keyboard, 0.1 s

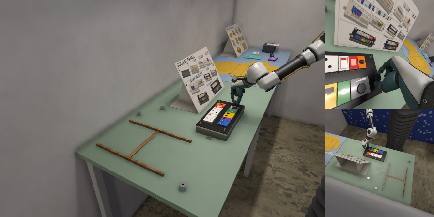R 370 532 1015, 0 100 0, -29 0 96, 9, tips 12 29 125, 17 62 126, 7 44 70, -10 40 63, -21 40 57. Base. Camera 599, -2 48 87, 100 4 0

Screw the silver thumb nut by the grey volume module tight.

> x9 thumb -1 -7 2 index -2 8 2
